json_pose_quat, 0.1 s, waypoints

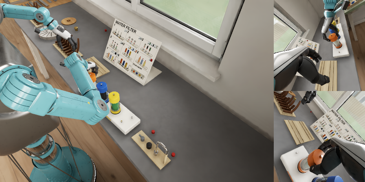R 412 24 151, -1 1 -100, 95 31 0, 49, tips 15 12 124, 23 76 126, 7 76 125. L 422 252 234, 0 0 -100, -58 82 0, 62, tips 15 -8 125, 24 -85 126, 6 -85 126. Base. Camera 2 -773 948, 48 49 -73, 71 -70 0
{"right": {"position": [0.412, 0.024, 0.151], "rotation": [0.004, -0.589, -0.808, -0.001], "gripper": 0.049, "thumb": [0.015, 0.012, 0.124], "index": [0.023, 0.076, 0.126], "middle": [0.007, 0.076, 0.125]}, "left": {"position": [0.422, 0.252, 0.234], "rotation": [0.002, -0.303, 0.953, 0.001], "gripper": 0.062, "thumb": [0.015, -0.008, 0.125], "index": [0.024, -0.085, 0.126], "middle": [0.006, -0.085, 0.126]}, "base": [0.000, 0.000, 0.000]}

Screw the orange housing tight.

{"right": {"position": [0.412, 0.024, 0.148], "rotation": [0.001, -0.682, -0.731, 0.003], "gripper": 0.036, "thumb": [0.019, 0.040, 0.119], "index": [0.022, 0.063, 0.123], "middle": [0.006, 0.063, 0.121]}, "left": {"gripper": 0.063, "index": [0.024, -0.086, 0.126], "middle": [0.006, -0.086, 0.126]}, "base": [0.000, 0.000, -0.001]}
